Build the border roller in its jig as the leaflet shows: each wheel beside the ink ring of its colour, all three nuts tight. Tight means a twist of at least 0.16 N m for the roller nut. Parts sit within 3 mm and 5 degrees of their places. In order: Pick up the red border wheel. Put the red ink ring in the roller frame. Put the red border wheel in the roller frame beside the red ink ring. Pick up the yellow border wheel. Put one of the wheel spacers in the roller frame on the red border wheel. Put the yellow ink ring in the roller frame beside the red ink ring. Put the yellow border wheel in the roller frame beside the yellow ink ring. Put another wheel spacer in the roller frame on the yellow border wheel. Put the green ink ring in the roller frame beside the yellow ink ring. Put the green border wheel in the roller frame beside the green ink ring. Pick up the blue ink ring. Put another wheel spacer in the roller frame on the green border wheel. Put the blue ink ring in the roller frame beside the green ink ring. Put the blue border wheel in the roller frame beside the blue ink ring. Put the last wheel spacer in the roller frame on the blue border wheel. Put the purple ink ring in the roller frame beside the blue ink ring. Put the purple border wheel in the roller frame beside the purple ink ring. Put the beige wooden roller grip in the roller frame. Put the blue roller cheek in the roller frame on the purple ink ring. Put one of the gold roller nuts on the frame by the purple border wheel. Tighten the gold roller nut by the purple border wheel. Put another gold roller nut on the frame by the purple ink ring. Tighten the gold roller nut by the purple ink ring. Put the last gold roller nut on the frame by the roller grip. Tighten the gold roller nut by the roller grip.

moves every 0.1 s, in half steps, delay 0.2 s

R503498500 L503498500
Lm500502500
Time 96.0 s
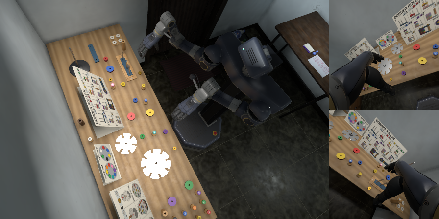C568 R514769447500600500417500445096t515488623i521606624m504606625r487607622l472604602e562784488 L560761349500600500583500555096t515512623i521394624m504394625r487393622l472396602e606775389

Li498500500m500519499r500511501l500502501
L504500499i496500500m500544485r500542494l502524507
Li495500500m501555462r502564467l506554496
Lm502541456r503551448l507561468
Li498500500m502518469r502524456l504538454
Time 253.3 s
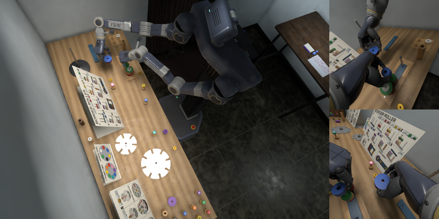C568 R442812459538591481455500411033t515515624i515579625m507545563r490543556l478541551e508771494 L473811460502597525599501489015t515474624i515432625m507456564r490457557l478459552e559779396

hold
hold
hold
L501502499
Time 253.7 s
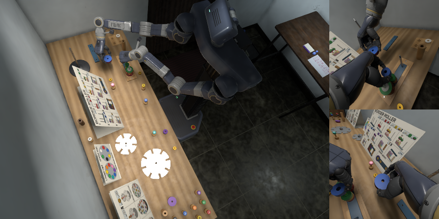C568 R442812459538591481455500411033t514515624i515579625m507545563r490543556l478541551e508771494 L474812461502597525599501489015t515474624i515432625m507456564r490457557l478459552e559779396

L501508499
L503510497
L503510497
L501508499
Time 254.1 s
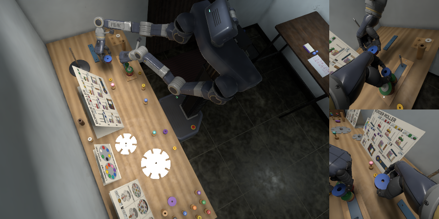C568 R442812459538591481455500411033t514515624i515579625m507545563r490543556l478541551e508771494 L474813461502597525599501489015t515474624i515432625m507456564r490457557l478459552e559780396

L501510499
L501510499
L504498499
hold
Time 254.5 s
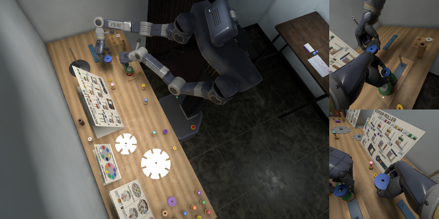C568 R442812459538591481455500411033t514515624i515579625m507545563r490543556l478541551e508771494 L473815461502597525599501489015t515474624i515433625m507456564r490457557l478459552e560780395

L501498499
hold
hold
hold
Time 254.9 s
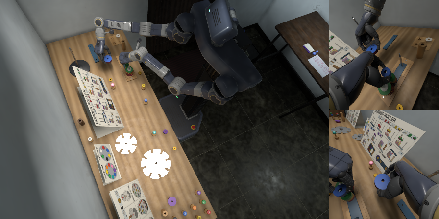C568 R442812459538591481455500410033t514515624i515579625m507545563r490543556l478541551e508771494 L473815461502597525599501489015t515474624i515433625m507456564r490457557l478459552e560780395

L501496499
L501492499
hold
hold
hold
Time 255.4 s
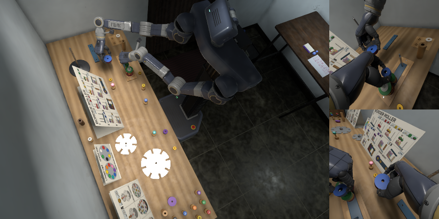C568 R442812459538591481455500411033t514515624i515579625m507545563r490543556l478541551e508771494 L473814461502597525599501489015t515474624i515433625m507456564r490457557l478459552e559779396

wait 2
L504488499494500500500
L506478500489500500500
L504476502489500500500
L503480503490500501500
